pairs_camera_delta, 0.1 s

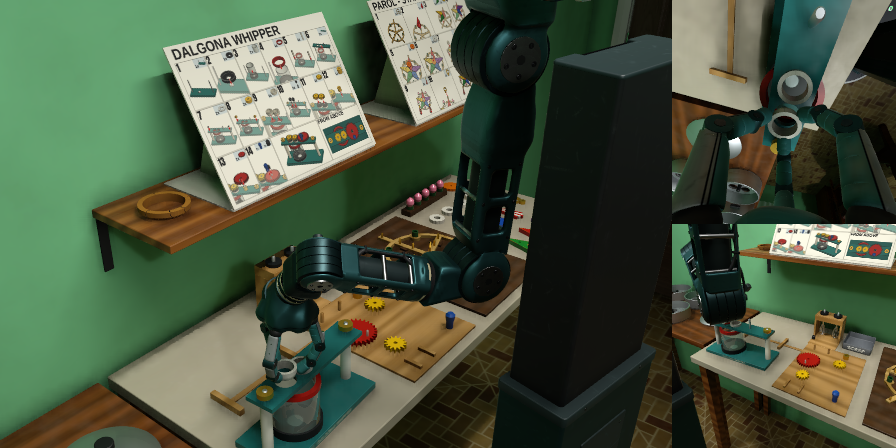R -85 234 1180, -8 89 45, 60 40 -69, 34, tips 0 -24 152, 23 13 152, -22 13 152. Base. Camera 1698, 0 -89 -45

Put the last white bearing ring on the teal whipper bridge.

position x=+1 y=+2 z=+0 rotation rx=-0.1 ry=+0.0 rz=+0.0 grip=-14 thumb thumb_x=+0 thumb_y=+9 thumb_z=-3 index index_x=-12 index_y=-7 index_z=-5 middle middle_x=+12 middle_y=-8 middle_z=-5 | base forward=+0 left=+0 turn_left=+0.0
